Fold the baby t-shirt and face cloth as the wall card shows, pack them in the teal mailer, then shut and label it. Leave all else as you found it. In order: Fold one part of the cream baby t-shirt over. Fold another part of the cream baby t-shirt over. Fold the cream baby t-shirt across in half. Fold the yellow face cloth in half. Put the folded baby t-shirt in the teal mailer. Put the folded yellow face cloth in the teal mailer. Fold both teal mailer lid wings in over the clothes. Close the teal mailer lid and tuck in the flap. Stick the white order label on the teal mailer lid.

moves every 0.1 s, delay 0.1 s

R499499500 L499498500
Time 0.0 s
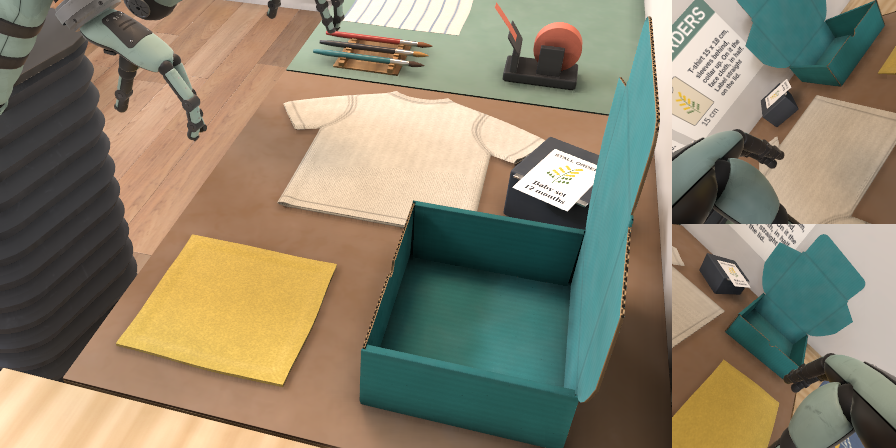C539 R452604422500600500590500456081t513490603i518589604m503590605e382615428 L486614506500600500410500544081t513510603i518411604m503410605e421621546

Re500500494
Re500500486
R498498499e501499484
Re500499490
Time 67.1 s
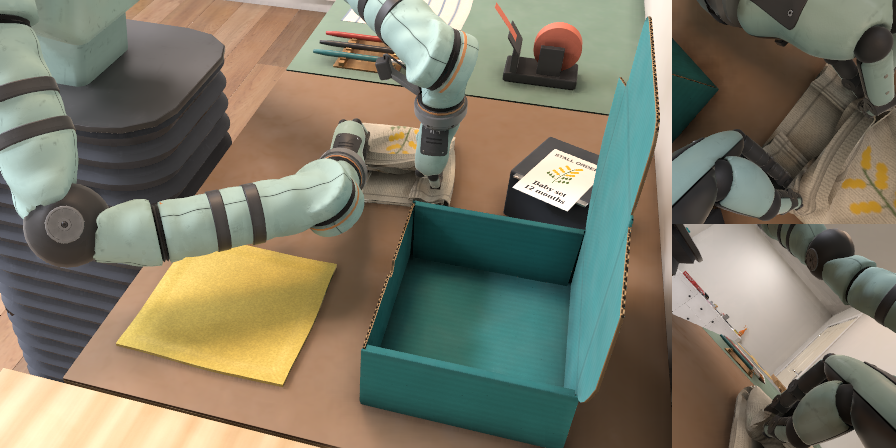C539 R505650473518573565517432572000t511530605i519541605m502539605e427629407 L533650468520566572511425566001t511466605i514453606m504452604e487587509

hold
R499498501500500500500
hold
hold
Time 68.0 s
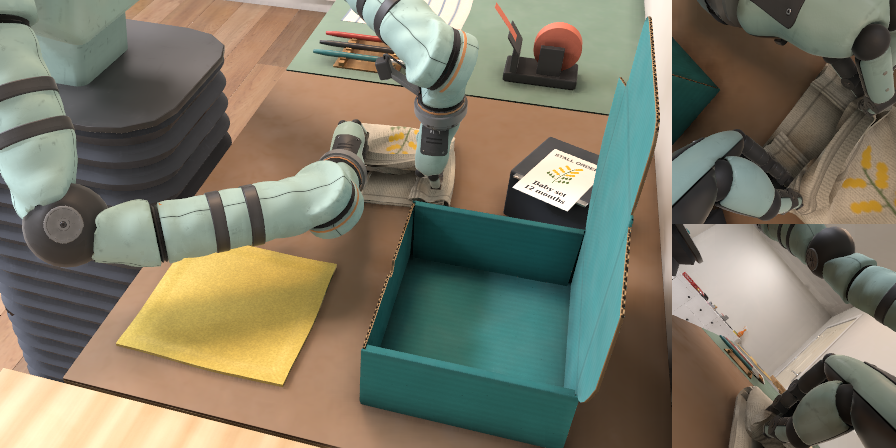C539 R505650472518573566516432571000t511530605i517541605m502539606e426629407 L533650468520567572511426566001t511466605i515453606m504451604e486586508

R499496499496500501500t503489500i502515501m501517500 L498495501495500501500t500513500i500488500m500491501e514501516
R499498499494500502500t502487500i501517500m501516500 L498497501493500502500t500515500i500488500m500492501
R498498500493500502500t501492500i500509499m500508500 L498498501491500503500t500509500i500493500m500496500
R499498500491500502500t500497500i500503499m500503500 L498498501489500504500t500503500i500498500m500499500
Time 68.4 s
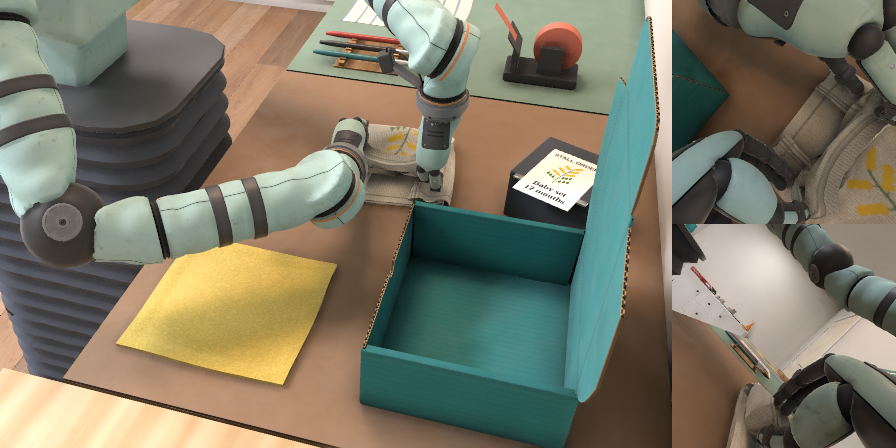C539 R505650471516579560518438576025t513521604i518558606m504558605e427627404 L533649467518574565513433573025t512479605i517442606m504441606e493587516

R500498500489500503500 L499498502488500504500
R499498501488500504500t500501500m500499500 L499498502487500504500
R499498500487500504500t500501500 L499498502485500505500
R499498500487500504500 L499498501485500505500
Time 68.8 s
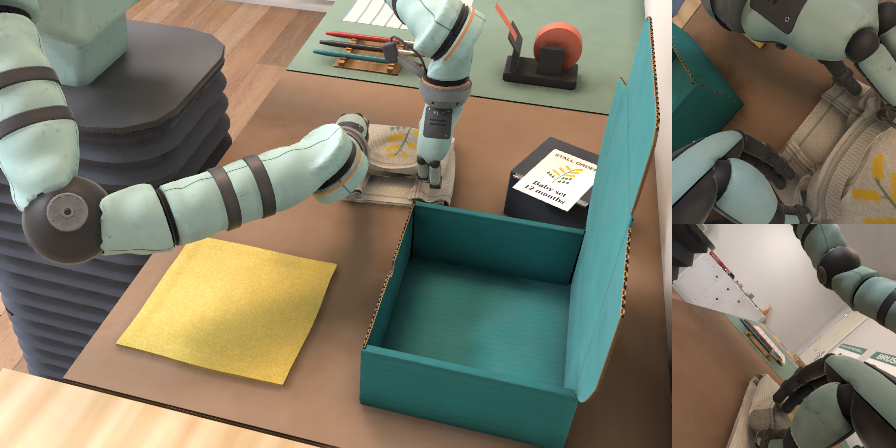C539 R505650471513587548520451585027t513519604i518559605m504559605e430622400 L532650467515584552516446583027t512480605i518441606m504441605e500590527

R499498500487500504500 L499498501485500505500
R499499500487500504500 L499498501486500504500
R499499500488500503500 L499499500487500504500
R499499499490499503500 L499499500488500504500
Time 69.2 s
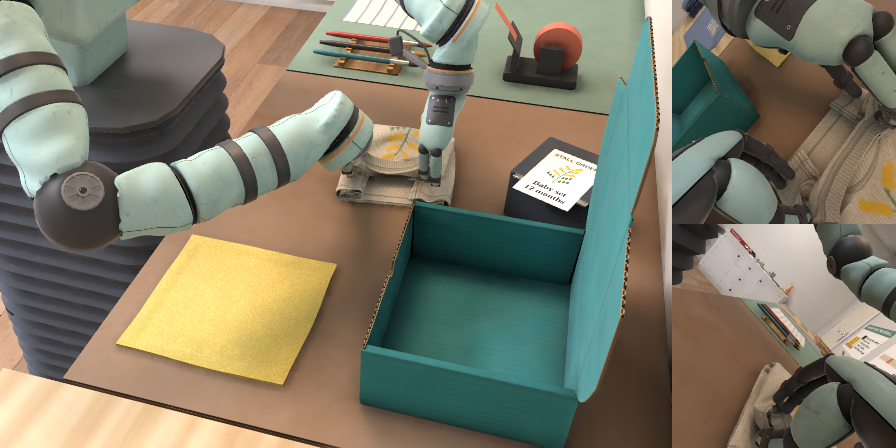C539 R504651469508596527523472593026t513520604i518559605m504558605e436615397 L532650466508595530519469593027t512480605i518441606m504441605e503595538

R499499498491499503500 L499499499489500503500
R499498497492500502500 L499499497491500503500
R498498496493500502500 L497499495492500502500
R498499494494500502500 L497499493493500502500
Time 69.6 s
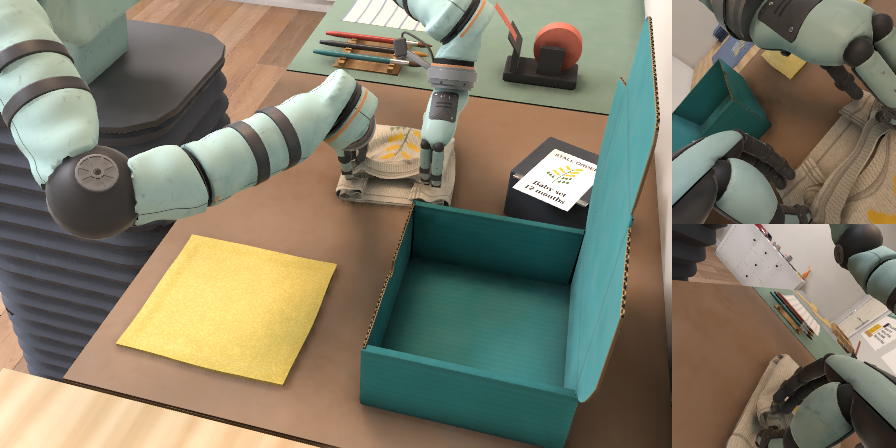C539 R504651468504599514523485596026t513520604i518559605m504558605e440610396 L532650464504599514520485597027t512480605i518441606m504441605e502599543

R497499493494500502500 L497499492493500502500
R497499492495500502500 L496498491493499502500
R497499491495500501500 L496499490494499502500
R497499490495500501500 L497499490495500501500
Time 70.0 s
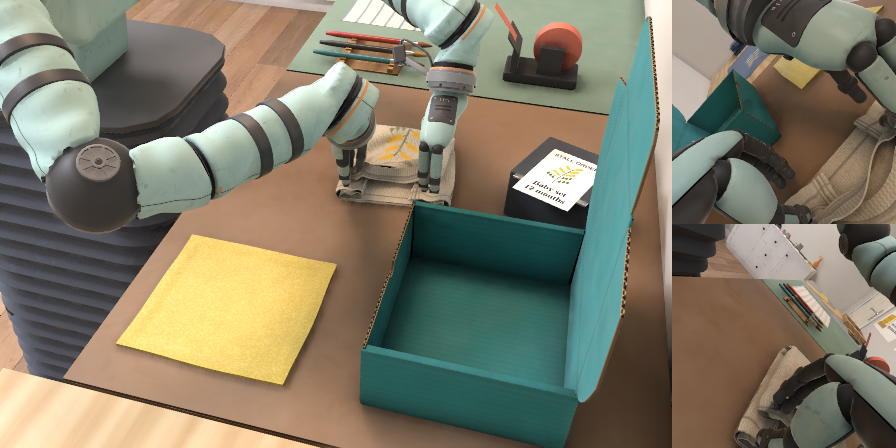C539 R503651464501600506524494597026t513520604i518559605m504558605e442606394 L531650459501600504520496598027t512480605i518441606m504441605e501602543

R497499490496500501500 L497498491495500501500
R497498490498500501500 L497498492496500501500
R496497491499500501500 L497498494
R495494491499503500500 L497494496
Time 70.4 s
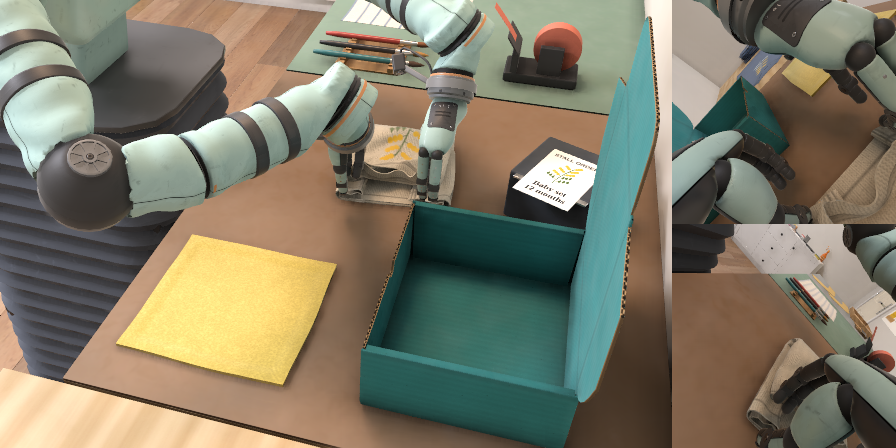C539 R502651459500600501524499597026t513520604i518559605m504558605e441604392 L530650455499600498520502598027t512480605i518441606m504441605e500603540

R494490491499506500500 L496489497499499500500
R492485491500509500500 L495484499
R491482492500510500500 L495482500500498500500
R492483494500510500500 L496483500
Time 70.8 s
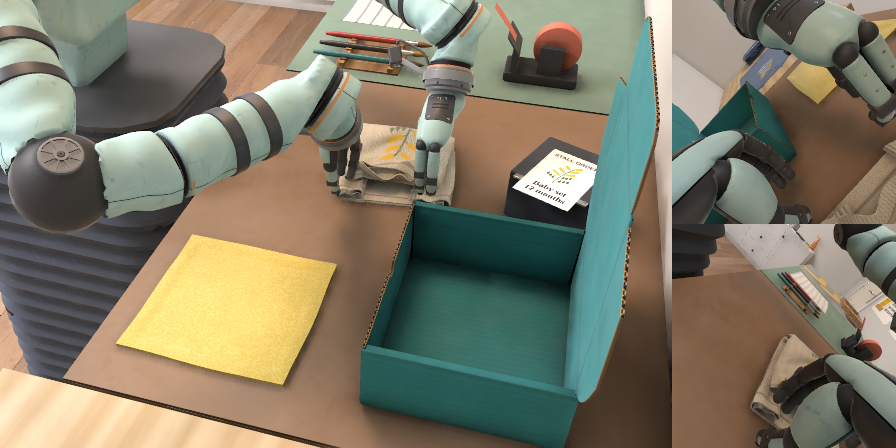C539 R500646454500600500534499594026t513520604i518559605m504558605e437601388 L529646453499600497519503598027t512480605i518441606m504441605e500602540

R494486496500509501500 L497485500500499500500
R496492498 L498491501
R499496500500501500500
hold
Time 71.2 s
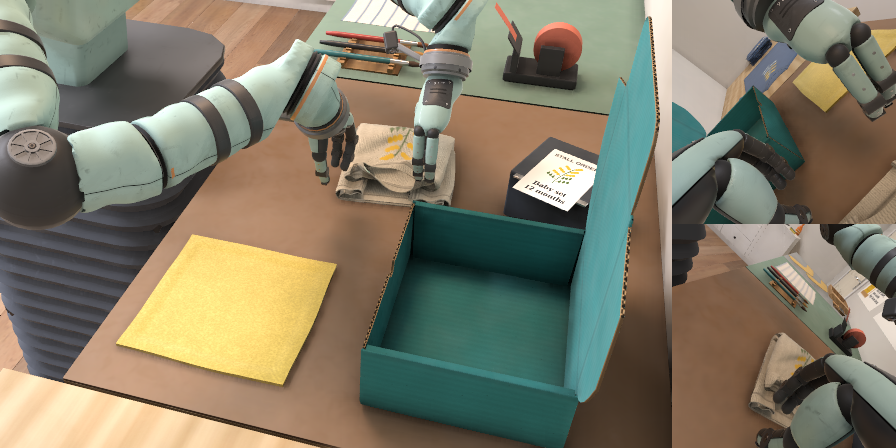C539 R498642452500600501543500590026t513520604i518559605m504558605e433597384 L528641453499600498517503599027t512480605i518441606m504441605e502600541

L499498501
hold
hold
L499498502
hold
hold
R499499501
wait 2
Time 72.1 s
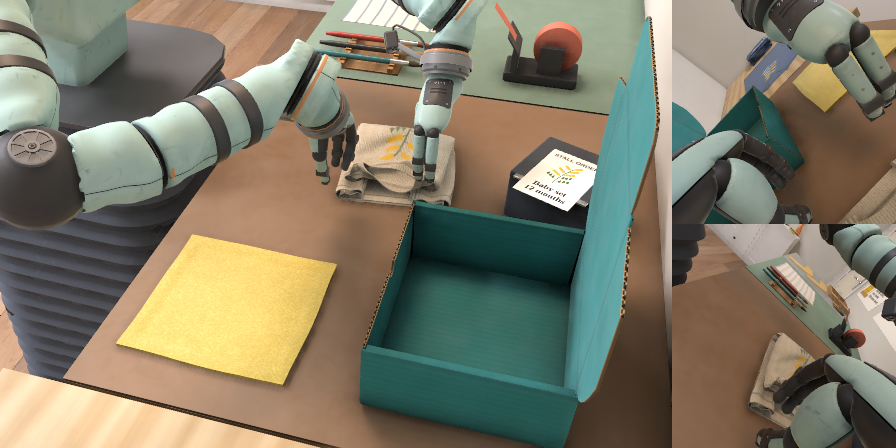C539 R498642452500600501543499590026t513520604i518559605m504558605e433597384 L528641453499600498517503599027t512480605i518441606m504441605e502600541

R501497501500503500500t500499500m500501500 L500496506500496500500t500501500i500499500m500499500
R503495500500506500500 L501495511500492500500
R503494499500508500500 L501494515500491500500
R504494498499510500500 L501493517500490500500
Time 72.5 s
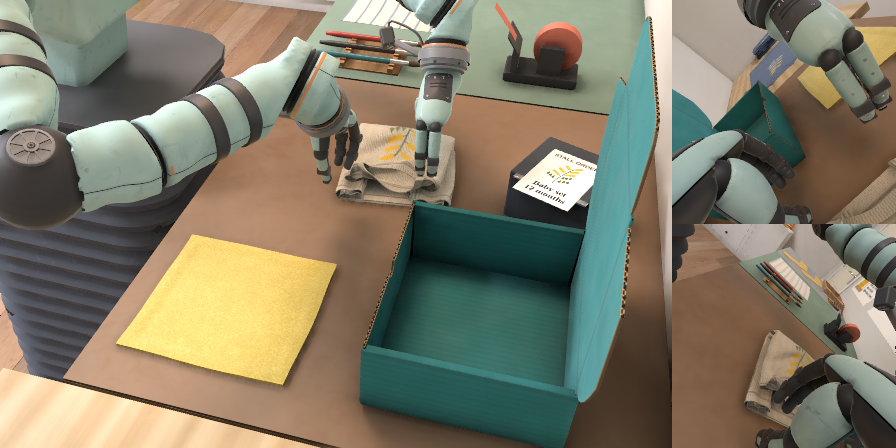C539 R499641452500600501548499587027t513519604i518559605m504559605e433597384 L528640455499600498509502600028t512481605i518440606m504440605e502600545

R504494498499511500500 L502492518500488501500
R505493498500511500500 L502491519500487501500
R505493498500512500500 L502492520500486500500
R505493498500512500500 L502493520500486500500
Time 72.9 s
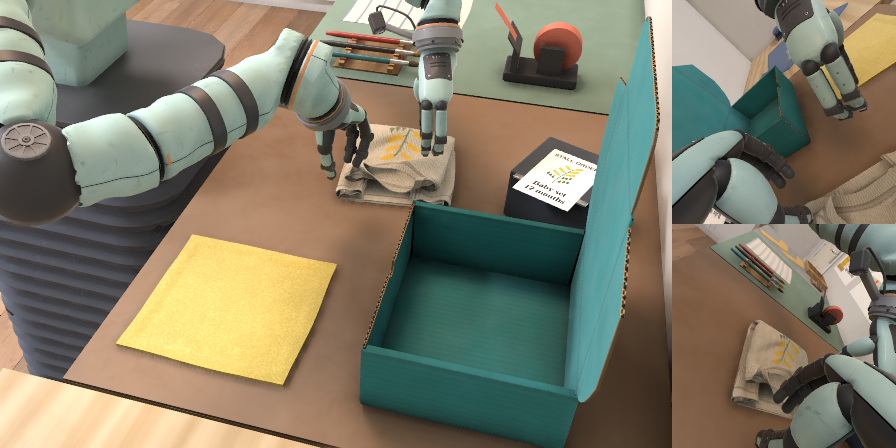C539 R501639450500600501563500578027t513519604i518559605m503559605e433595383 L529637463500600498490502599028t512481605i518440606m504440605e504600555

R506493498500513499500 L502493520500486501500
R506493498500513499500 L502493520500485501500
R506494498500513500500 L502494518500485501500
R507495498500513500500 L502495517500486500500
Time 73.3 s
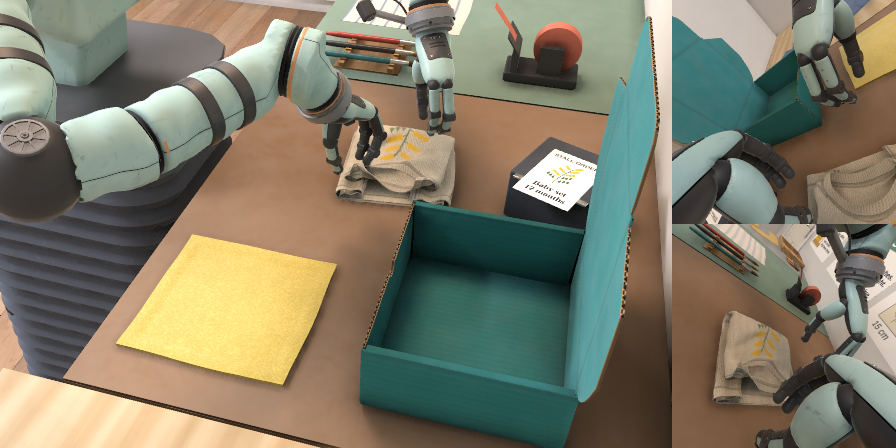C539 R504636449500600501577499564027t513519604i518559605m503559605e433594383 L530634472499600497468503595028t512481605i518440606m504440605e505600565

R508495499500514500500 L502497516501485500500
R509495500499515500500 L501498516501485501500
R510496501499516500500 L501498516500484501500
R511497501500517500500 L501498516500482500500e496505509
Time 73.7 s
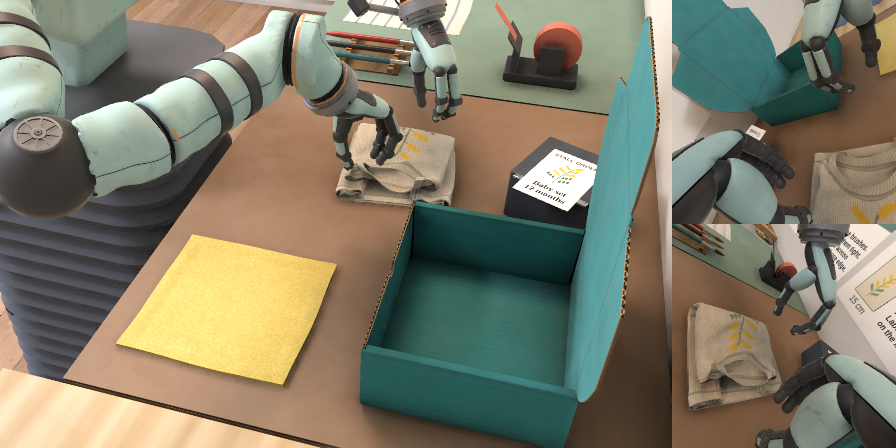C539 R507635448500600501588500548027t513519604i518559605m504559605e436594384 L531634478499600498449502586028t512481605i518440606m504440605e504600571

R513496502500518499500 L500498516500482500500
R513496502499518499500 L500498516500482501500
R513496503499518500500 L500498515501482501500
R513496503500517500500 L500498513501483500500
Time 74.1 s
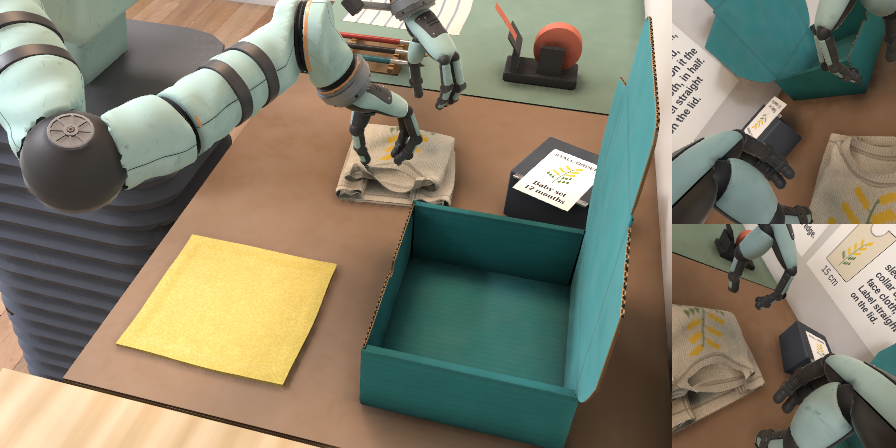C539 R514634449500600500598500519027t513519604i518559605m504559605e441595388 L532633486499600497425501566028t512481605i518440606m504440605e503602575

R512497503500516500500 L500498512500485500500
R510497503500514500500 L500498511500487500500
R508497502499511499500 L500498509500489500500
R505497502499508499500 L500498507501492500500
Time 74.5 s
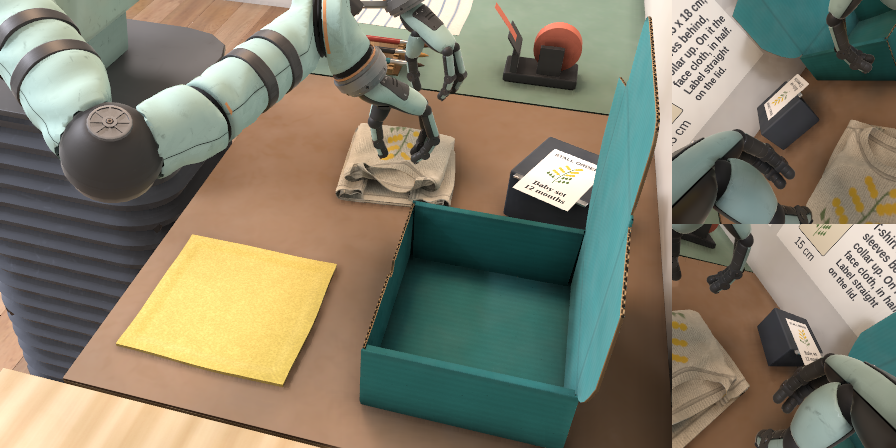C539 R520633450500600501600501496027t513519604i518559605m503559605e448596393 L532633491500600497412501548028t512481605i518440606m504440605e502602577

R502498501500505500500 L499498503501496500500
hold
hold
L499499501500500500500
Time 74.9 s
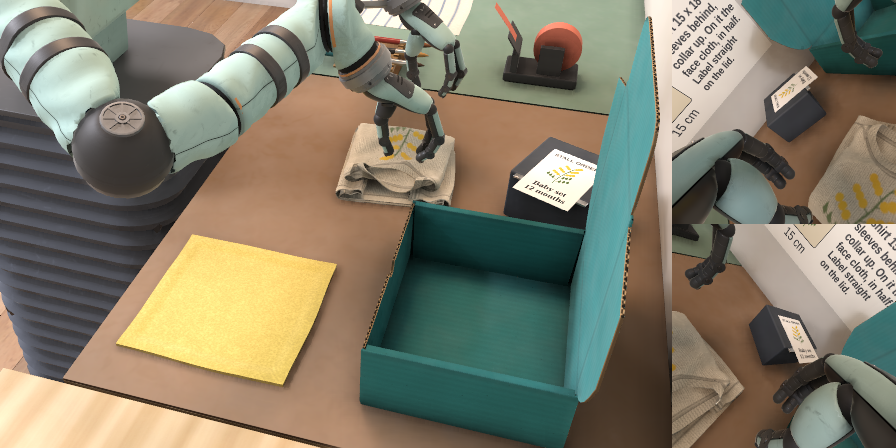C539 R521633450500600501600500490027t513519604i518559605m504559605e450596395 L532633492500600498410501543028t512481605i518440606m504440605e502602576

hold
hold
L499498500 B499498500
B498490500
B495479500
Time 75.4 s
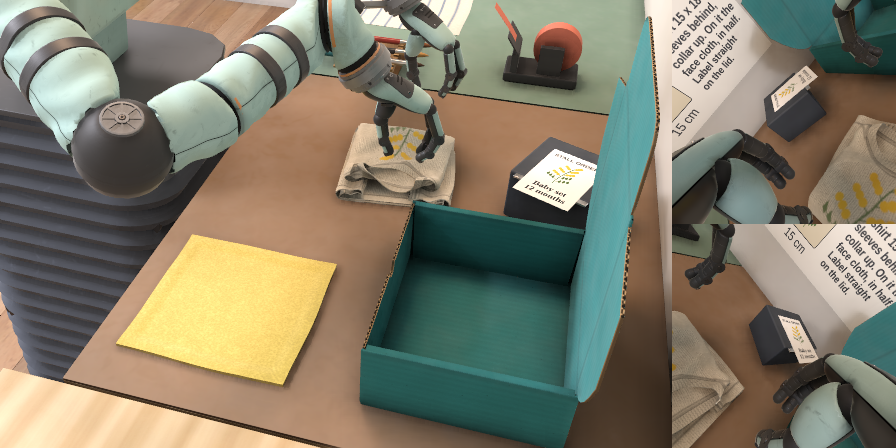C539 R521633450500600500600500490027t513519604i518559605m503559605e450596394 L532633492500600497410501543028t512481605i518440606m504440605e502602576

B492468500
R496499495 B490459500
B488451500
B486444500
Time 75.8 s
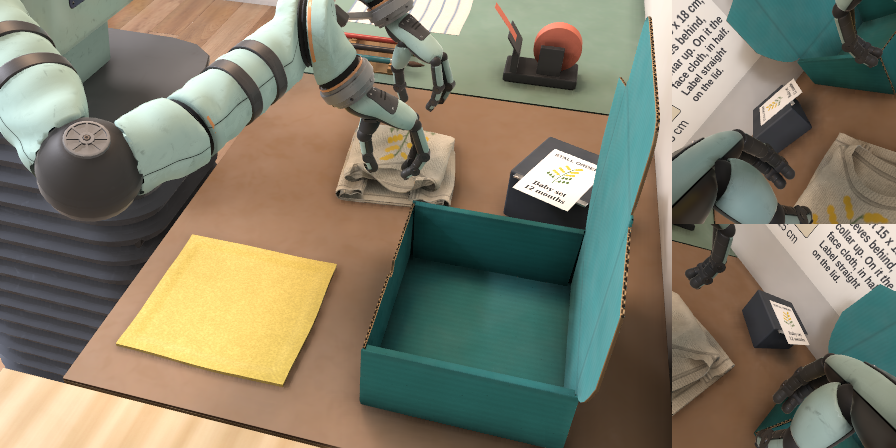C539 R514633439500600500600500490027t513519604i518559605m503559605e443596382 L526633480500600497410501543028t512481605i518440606m504440605e495602564

B485439500
B485438500
B485438500
B485439499
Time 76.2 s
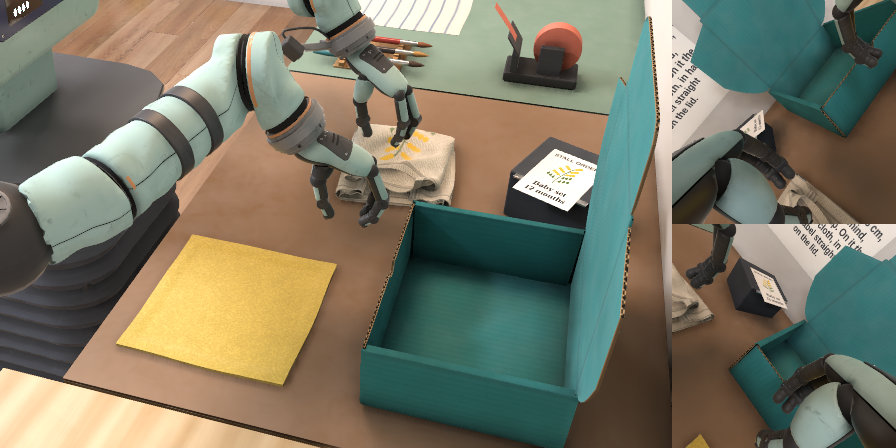C539 R501633415500600500600500490027t513519604i518559605m504559605e430597359 L512633456500600497410501543028t512481605i518440606m504440605e482602541

B486443499
B487450500
B489458500
B492466500
